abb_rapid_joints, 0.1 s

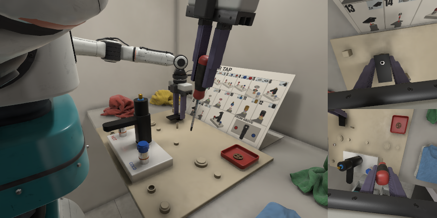R joints 115 42 -90 109 -63 88 -111, 395 -112 303, 0 21 -98, 0 -98 -21, 29. L joints 81 28 -92 57 86 -80 30, 596 239 39, 0 0 -100, 0 -100 0, 41. Torso joints 354. Base. Camera 117 -397 382, 49 79 -36, 85 -53 -2
T_ROB_R: MoveAbsJ [114.6,42.1,-90.2,108.9,-62.7,87.9,-111.2], vmax, fine, tool0;
T_ROB_R: g_MoveTo 28.6;
T_ROB_L: MoveAbsJ [80.7,27.7,-92.3,57.1,86.5,-80.0,30.0], vmax, fine, tool0;
T_ROB_L: g_MoveTo 41.1;
Set_torso [354.0];
Set_base [0.0,0.0,0.0];

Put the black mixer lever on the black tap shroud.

T_ROB_R: g_MoveTo 0.3;
T_ROB_L: MoveAbsJ [81.0,27.8,-92.1,57.3,86.5,-80.5,30.1], vmax, fine, tool0;
T_ROB_L: g_MoveTo 31.2;
Set_base [-0.2,0.0,0.0];
